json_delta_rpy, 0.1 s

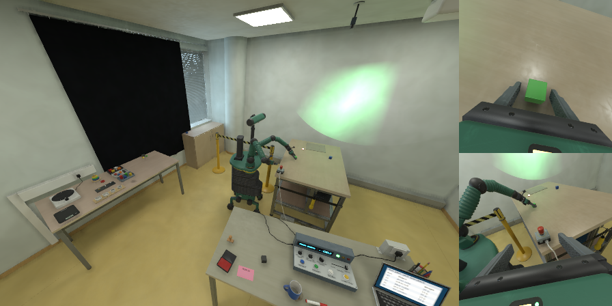R 361 -289 359, 39 78 -48, 89 -45 -3, 110. L 722 398 105, 67 -4 -74, -6 -100 0, 72. Base. Camera 329 -2017 1377, -27 84 -47, 95 30 0

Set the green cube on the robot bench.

{"left": {"grip": 0.70}}
